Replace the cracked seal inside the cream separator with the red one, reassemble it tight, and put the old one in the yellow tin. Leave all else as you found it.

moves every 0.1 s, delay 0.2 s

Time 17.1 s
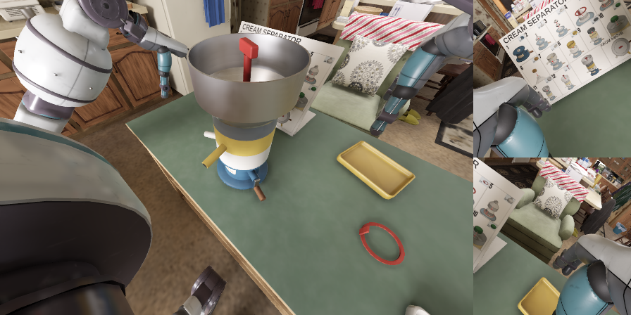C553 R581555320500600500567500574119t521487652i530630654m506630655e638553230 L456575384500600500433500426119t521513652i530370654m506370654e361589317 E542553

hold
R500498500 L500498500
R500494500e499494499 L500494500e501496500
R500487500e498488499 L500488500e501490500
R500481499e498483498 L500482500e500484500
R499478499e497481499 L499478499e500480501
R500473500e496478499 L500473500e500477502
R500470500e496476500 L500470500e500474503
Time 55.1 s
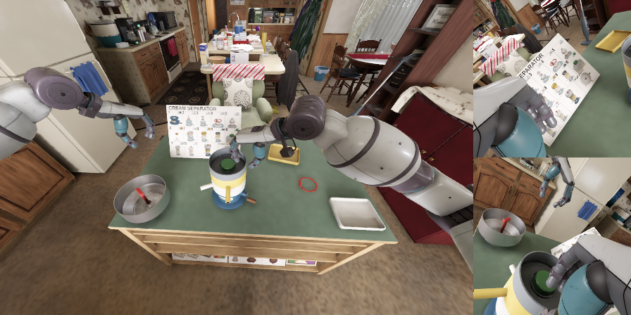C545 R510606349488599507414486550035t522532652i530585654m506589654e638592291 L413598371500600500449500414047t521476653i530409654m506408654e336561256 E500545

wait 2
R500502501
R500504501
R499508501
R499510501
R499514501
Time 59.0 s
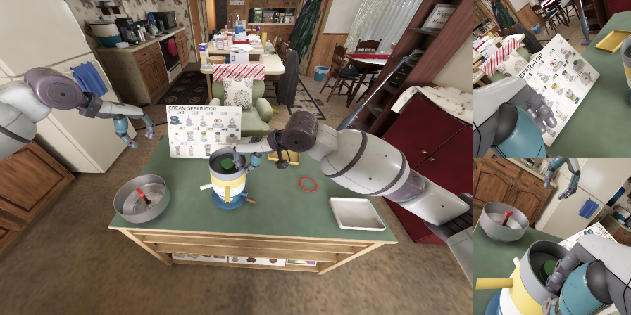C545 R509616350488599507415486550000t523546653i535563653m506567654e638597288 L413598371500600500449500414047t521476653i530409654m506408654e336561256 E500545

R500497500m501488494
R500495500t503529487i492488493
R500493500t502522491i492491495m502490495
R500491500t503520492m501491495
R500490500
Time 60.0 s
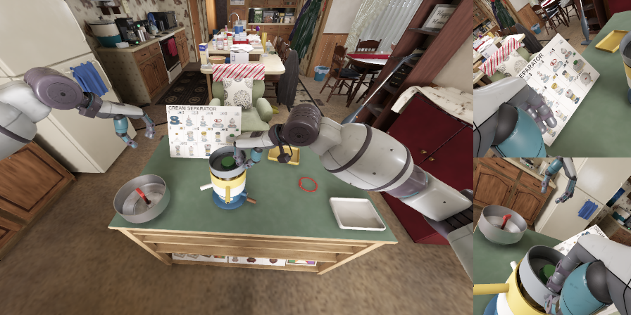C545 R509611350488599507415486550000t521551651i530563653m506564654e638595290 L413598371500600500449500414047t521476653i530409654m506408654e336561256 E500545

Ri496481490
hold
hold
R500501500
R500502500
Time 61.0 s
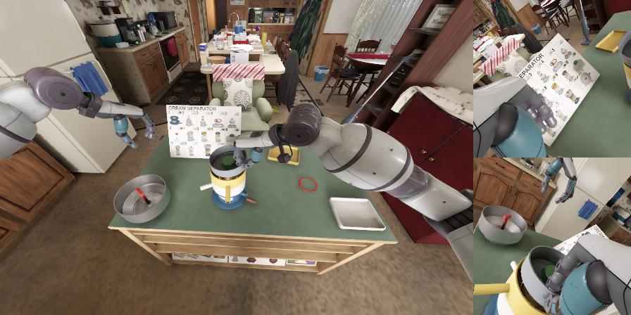C545 R509612350488599507415486550000t521551652i530563653m504564654e638596289 L413598371500600500449500414047t521476653i530409654m506408654e336561256 E500545

R500508501
R500507500
R499505500t507529487i499482491
R500504500
hold
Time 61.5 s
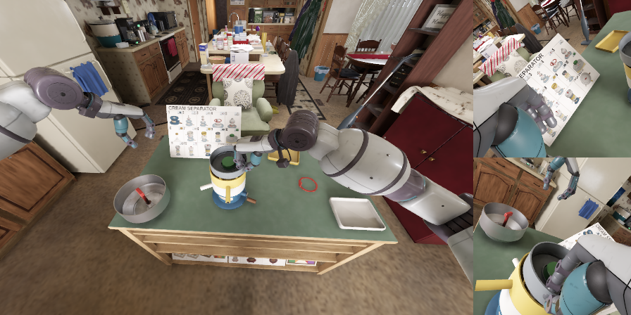C545 R509616350487599507415486550000t521550652i530563653m505563653e638597288 L413598371500600500449500414047t521476653i530409654m506408654e336561256 E500545

R500503501
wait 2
Rt503515494i499491496m501494497
Rt499500500i500499500m500499500
Rt500499500i500501500m500501500
hold
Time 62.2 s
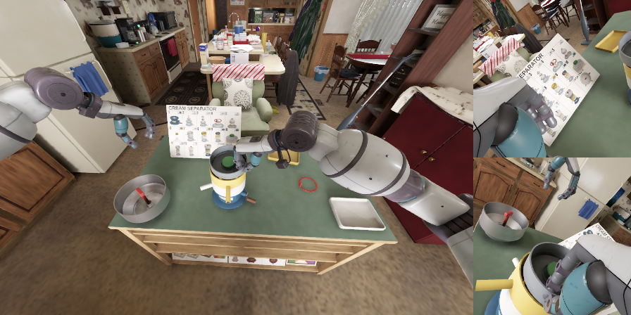C545 R509616350488599507415486550000t521550652i530563653m505563653e638597288 L413598372500600500449500414047t521476653i530409654m506408654e336561256 E500545

Rt501500499i500501499m500501499
Ri500501500m500501500
Rt500496500i500505500m500505500
Rt500490501i500512501m500512500
Rt500486501i500514501m501517500
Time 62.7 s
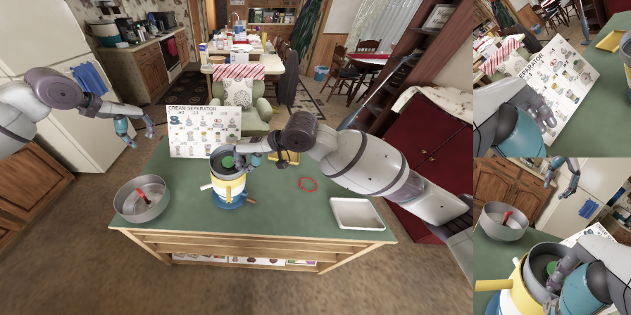C545 R509617350488599507415486550000t521547652i530565653m504566653e638597287 L413598371500600500449500414047t521476653i530409654m506408654e336561256 E500545

Rt500486501i500515501m501515501
Rt500488500i500513501m501512501
Rt500491501i500510501m501508501
Rt500495501
Rt500498500
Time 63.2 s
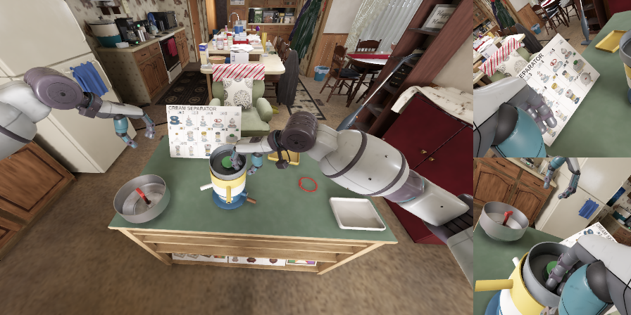C545 R509617350488599507415486550035t521530653i530585654m505586654e638597287 L413598371500600500449500414047t521476653i530409654m506408654e336561256 E500545

hold
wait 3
Rt500504500i500497500m500497500 L503500500500501500500t500497500i500502500m500503500
R500500500501500500500t501508499i500494499m500498499 L506500500501504500500t500496500i500503500m500505500
Rt500501500i500498500m500499500 L512500500501508499500i500503500
R501500499501500500500t500502500i500498500m500499500 L516499499501512499500t500497500i500503500m500503500
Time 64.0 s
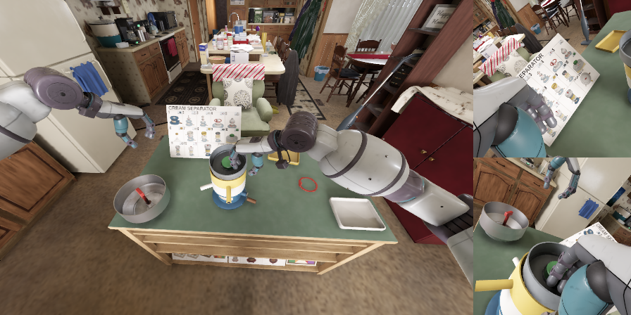C545 R509617350488599507415486550039t521528653i530587655m506588654e638597287 L413598371500600500449500414044t521474653i530410654m506410654e337561257 E500545

R501500499502500500500t501512497i500492498m500495499 L522499500501516499500t500501500i500499500m500499500
Rt500499500i500501500m500499500 L525499501501517498500t501493499i500504499m500502499
R500501500502500500500t500497501i500502501 L527500501500518498500t500501500i500500501m500501500
R500501500502500500500i500505501m500502501 L526499500500518498500m500500501
L526499499501518498500t501489498i500506499m500504499
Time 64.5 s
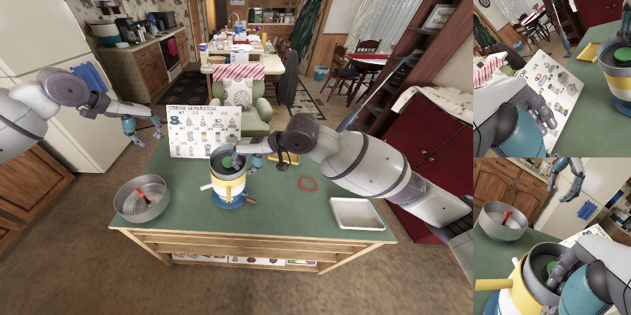C545 R510617350488599510415484550028t522536652i530582654m506585654e638598287 L423598372503600502430503429036t522469652i530413654m506414654e340565263 E500545

R500500500502500501500 L526498498501518498500t500501501i500501500m500501500
R501500500 L526499498501518498500t500497500i500504499m500502499
R501501499502500500500e503497497 L526499499501518498500t499505502i500498501m500498501
R501500500502500500500 L525499499501518498500
R500500500502500500500 L524498499500518498500
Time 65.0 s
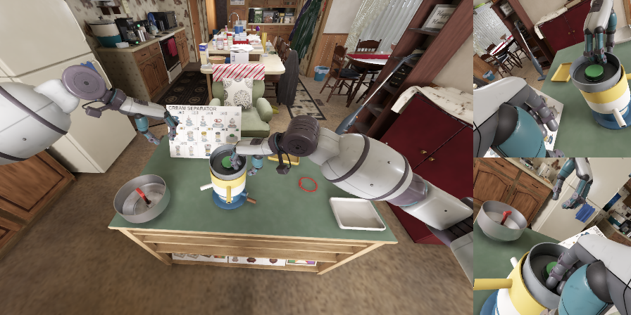C545 R510617350487598512415482549035t521530653i530585654m506586654e639598286 L435597371505600502413506452031t522468653i530416654m506416654e344569271 E500545

R500500500502500500500 L525499499500518498500
L526499500501518498500
R500500500502500501500 L527500499502518498500e517506523
R500500500502500501500 L527501497502518498500
R500500500 L526501497503517498500
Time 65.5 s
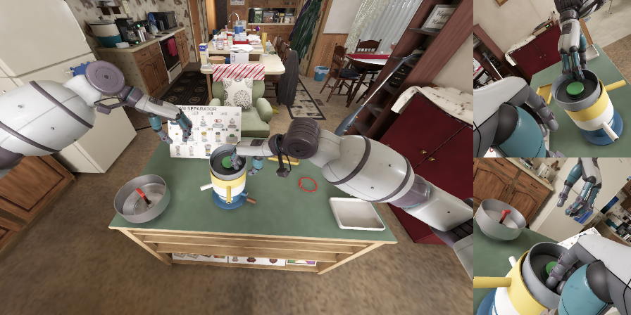C545 R510617351487598516415481549035t521530653i530585654m506586654e640598285 L449597371510599502402510485035t521470654i530415655m506414655e354575285 E500545

R500500500502499500500 L525502497504517498500
R500500500502499500500 L524503497504517498500
R500500499502500500500 L524504496504517498500
R500500500502500500500 L525504496504518498500
R500501500502500500500 L525503496504518498500
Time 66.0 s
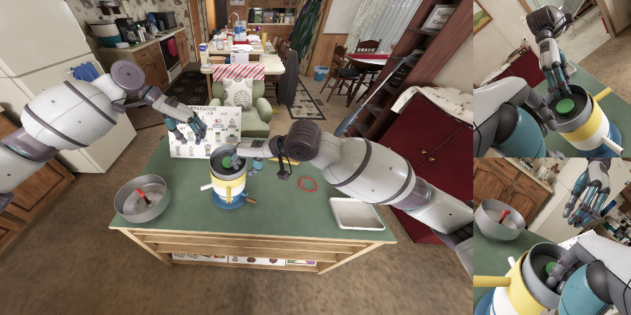C545 R510617351486597519414479547035t521530653i530585654m506586654e641598284 L462598369514599504402514516035t521470654i530415655m506414655e362580294 E500545

R501500500502500500500 L524504497504517498500
R500500500502500501500 L522506497504516498500
R500500500502500501500 L520509497503514498500e515506513
R500501499502500500500 L516511498502511498500
R501500499502500500500 L509515500502507499500
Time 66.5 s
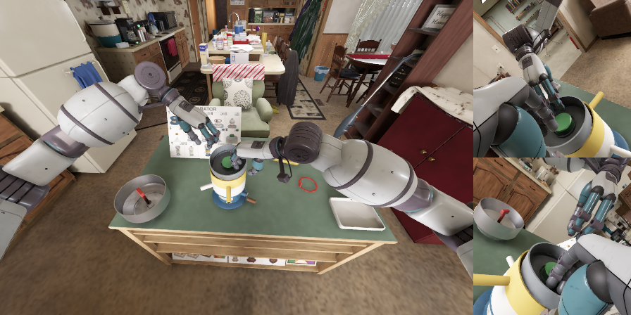C545 R510617351486596522415477547035t521530653i530585654m506586654e641599283 L474600367520598507412515545035t521470654i530415655m506414655e372584302 E500545

R500500499502500500500 L505518502
R500500499 L502521503
R500500499502500500500 L501521503
R501500500 L500519504500500500500
R501501500502500500500 L499517503
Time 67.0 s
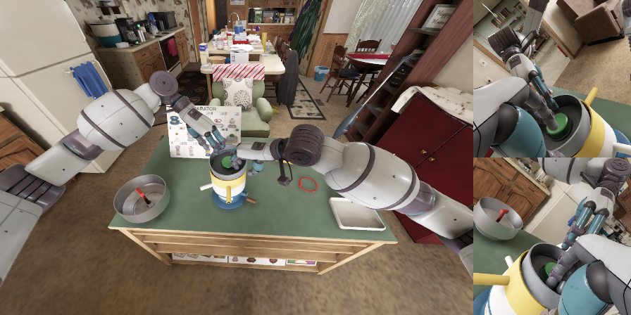C545 R510617350486596525415475546035t521530653i530585654m506586654e642599281 L478608368522597507416515552035t521470654i530415655m506414655e375588303 E500545

L499512502
L500507501
R499499500 L500503501
hold
hold
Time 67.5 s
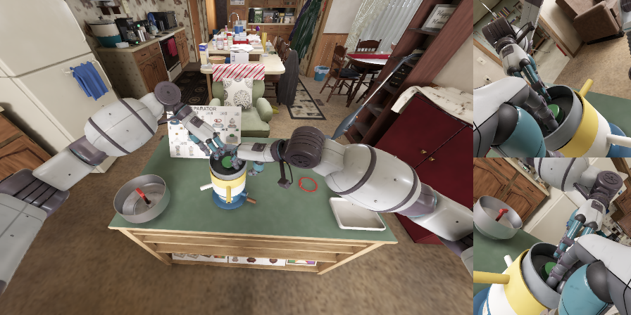C545 R510617350486595527415474545035t521530653i530585654m506586654e642599281 L478615369522597507416515552035t521470654i530415655m506414655e375590302 E500545

hold
Rt500505500i500497500m500497500 Lt500494500i500504500m500504500
Rt500507500i500496500m500495500 Lt500492500i500505500m500505500
Ri500496500 Li500506500m500505500
Rt500505500i500496500m500495500 Lt500494500i500506500m500505500
Rt500504500i500496500m500495500 Lt500494500i500506500m500505500
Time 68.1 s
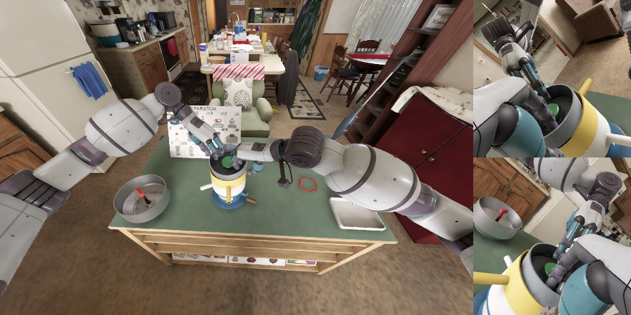C545 R510617350486595527415474545026t521536653i530582654m506582654e642599281 L478615369522597507416515552023t521463654i529420655m506419655e375590302 E500545

Rt500504500i500496500m500495500 Lt500494500i500506500m500505500
Rt500504500i500496500m500495500 Lt500494500i500506500m500505500
Rt500504500i500496500m500495500 Lt500494500i500506500m500505500
Rt500504500i500496500m500495500 Lt500494500i500506500m500505500
Rt500505500i500496500m500495500 Lt500494500i500501500m500506500
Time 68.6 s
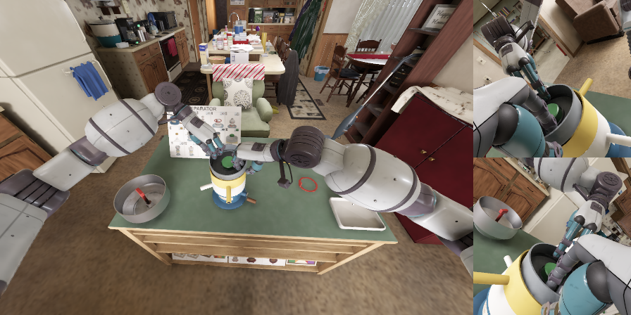C545 R510617350486595527415474545013t522542653i530576654m506575655e642599281 L478615369522597507416515552007t522455654i529428655m506426655e375590302 E500545

Rt500505500i500496500m500495500 Lt500495499m500506499
Rt500505500i500495500m500495500 Lt500495498i500504499m500501499
Rt499500500i500495500m500495500 Lt501489496i500509498m500503498
Ri500495500m500500499 Lt501483494i500512496m500505497
Rt500499499i500495500m500500499 Lt502482493i500512495m500506497
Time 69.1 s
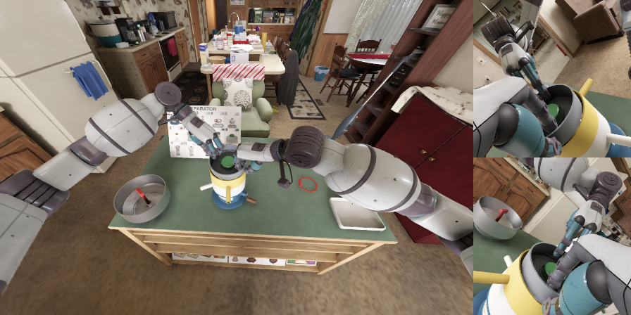C545 R510617350486595527415474545003t522546654i530569655m506569655e642599281 L478615369522597507416515552000t521451654i530431655m506429655e375590302 E500545

Rt501509498i500498499m500497499 Lt502482494
Rt501515496i500495497m500494498
Ri500495497 Li499512496
Ri500494497
R500500500m500494497
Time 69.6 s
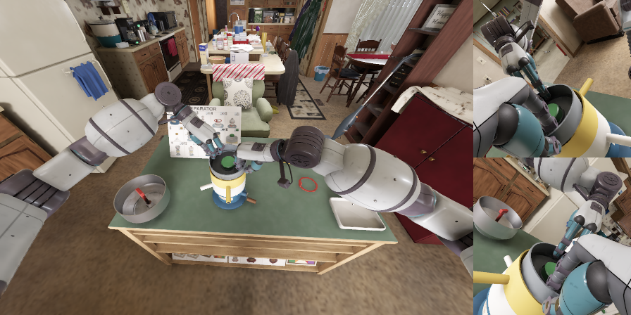C545 R510617350486595527415474545000t522548653i530568654m506569655e642599281 L478615369522597507416515552000t522450653i530431655m505430654e375590302 E500545

Rt501514495i499492497
hold
R500499500499500501500t502516495i499491497m501493497 L501499500499500500500
R500497501497500501500 L501497500497500500500
R500494501495500502500 L501496500495500501500
R500493501494500502500t502516494 L500495501494500502500
R500493500493500502500 L500496501493500502500e506493508
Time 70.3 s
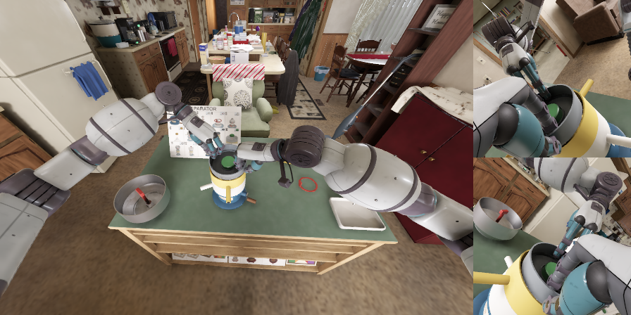C545 R510616350485596525415475546000t521548653i529567654m506568655e642599282 L478614369522598504416516552000t521450654i530432655m505430654e376590303 E500545

R499494500493500502500 L500497500493500502500
R499495499494500502500 L500499498493500502500
R499498499495500502500 L500500498495500502500
R499498499496500502500 L500500498497500501500
L500500499498500500500
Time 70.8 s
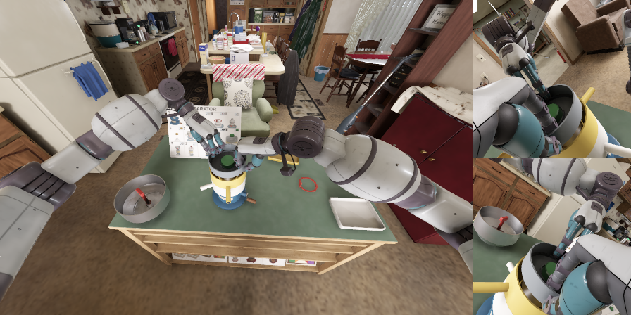C545 R510614350482597514415477548000t522548653i529567654m506568655e641597284 L478613368518598493415519550000t521450654i530432655m505430654e379588306 E500545

hold
hold
hold
R500501500 L501500499
R500502500 L501501499
R500503499 L501502499
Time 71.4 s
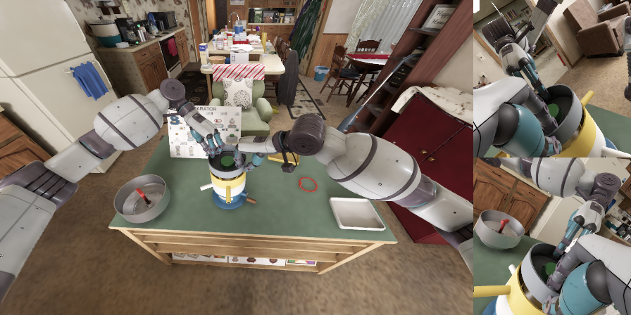C545 R510613349481597512416478549000t522548653i529567654m506568655e641597284 L477613368517598491415520549000t521450654i530432655m505430654e379588307 E500545

R500503498 L501503499
R500503499 L500505499
R500504500 L500506499
R500505500 L499505500
R500505500 L500504501
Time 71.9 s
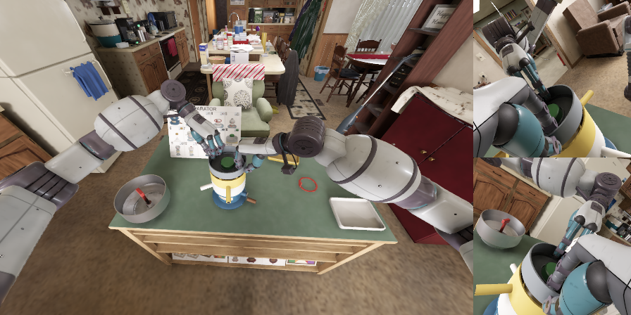C545 R510615349481597512416477549000t522548653i529567654m506568655e642598283 L477615367517598491415520550000t521450654i530432655m505430654e379589306 E500545

R500505500 L500504501
R500504500 L501505500
R499503499
R499502499
L500501499
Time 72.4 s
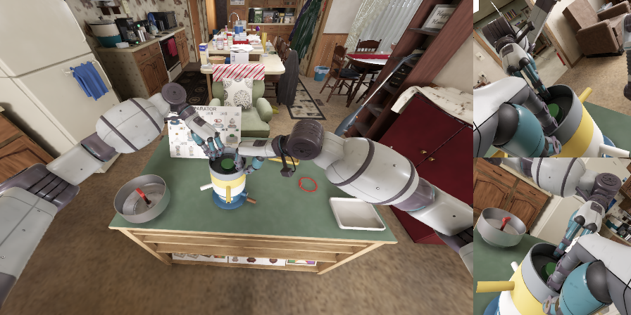C545 R510617349481597512416477549000t522548653i529567654m506568655e641598282 L478617368518598491415520549000t521450654i530432655m505430654e380590306 E500545

R500501500
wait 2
Rt501508497i500495498m500496498 Lt501491497i500506498m500503499
Rt500499500i500499500m500499500 Lt501500500i500501500m500501500
Ri500501500m500501500 Lt500501500i500499500m500499500
hold
Rt500499500i500501500m500501500 Lt500500499i500499500m500499500
Ri500501500m500502500 Lt500501500i500499500m500498500
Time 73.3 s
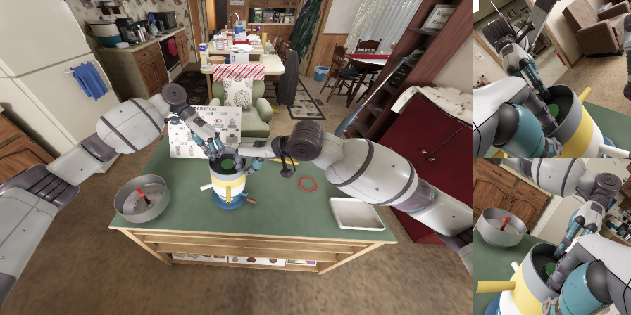C545 R509617349481597512416477549003t521546653i529569654m506569655e641599282 L478617368518598491415520550002t521452654i530430655m505429655e379590306 E500545

Rt500495500i500505500m500506500 Lt500505500i500495500m500495500
Rt500491500i500509500m500509500 Lt500510499i500492499m500492499
Rt500489500i500512500m500510500 Lt500513499i500491499m500490500
Rt500489500i500512500m500510499 Lt500512500i500490500m500489500
Rt500490500i500511500m500510499 Lt500511500i500490500m500489500
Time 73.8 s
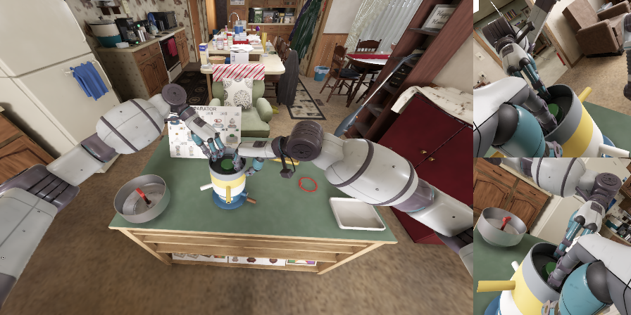C545 R509618349481597512416477549019t521538653i529577654m506578655e642599282 L478617367518598491415520549018t521460653i530423655m505421654e379590306 E500545

Lt500508500i500492500m501492500
hold
Lm501500500
Lm500502500
hold
